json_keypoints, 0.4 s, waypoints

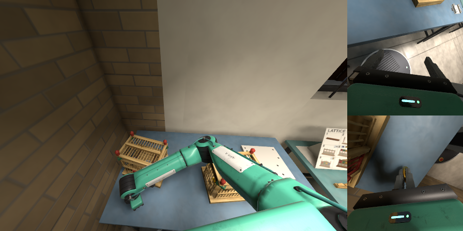R 345 138 72, 0 0 -100, -94 -35 0, 6. L 114 16 88, 30 -67 -69, -70 -64 32, 110. Base. Head -10 40. Camera 136 -13 812, 75 -13 -65, -17 -98 0
{"right": {"points": [344.1, 137.9, 192.1, 356.6, 142.5, 72.2, 332.6, 133.6, 72.1]}, "left": {"points": [78.3, 95.9, 169.9, 68.4, -25.6, 108.5, 159.1, 57.8, 66.7]}, "base": [0.0, 0.0, 0.000], "head": [-0.176, 0.700]}

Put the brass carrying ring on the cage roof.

{"right": {"points": [354.6, 140.6, 264.7, 361.8, 148.7, 144.7, 347.9, 134.2, 144.6]}, "left": {"points": [78.2, 95.7, 170.0, 68.4, -25.7, 108.4, 159.0, 57.7, 66.8]}, "base": [-0.2, 0.0, 0.000]}
